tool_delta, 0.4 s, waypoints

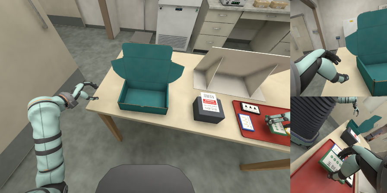R 611 492 198, 0 100 0, -96 0 28, 51, tips 13 7 105, 18 70 106, 4 71 105. L -235 411 327, 58 74 34, 20 27 -94, 44, tips 12 -11 104, 18 -68 105, 3 -68 105. Base. Head 0 45. Camera 1333, 0 81 59, 100 0 0

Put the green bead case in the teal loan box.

R503621434500500527485t501520497i500487499m500492499 L500500499500500500501t500500500i500500500m500500500 B500500500
